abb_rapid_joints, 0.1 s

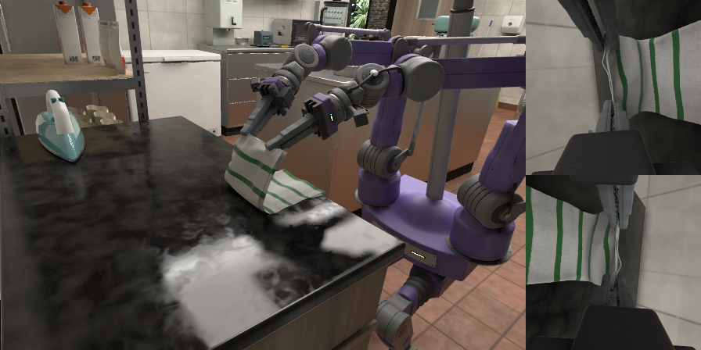R joints 1 -16 75 39 26 -126, 535 -119 922, 79 26 -55, 57 0 82, 9. L joints -28 -12 81 -52 22 -33, 538 -27 920, 87 -17 -46, -46 0 -89, 3. Torso joints 17. Camera 918 451 1140, -55 -73 -42, -81 58 4
T_ROB_R: MoveAbsJ [0.9,-15.7,74.5,39.0,26.0,-126.2], vmax, fine, tool0;
T_ROB_R: g_MoveTo 8.6;
T_ROB_L: MoveAbsJ [-28.3,-11.6,80.6,-52.4,22.3,-33.2], vmax, fine, tool0;
T_ROB_L: g_MoveTo 2.7;
Set_torso [16.7];

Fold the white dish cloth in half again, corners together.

T_ROB_R: MoveAbsJ [0.8,-18.8,76.0,38.7,26.0,-126.0], vmax, fine, tool0;
T_ROB_R: g_MoveTo 6.9;
T_ROB_L: MoveAbsJ [-29.5,-14.2,82.2,-53.6,23.5,-31.8], vmax, fine, tool0;
T_ROB_L: g_MoveTo 3.8;
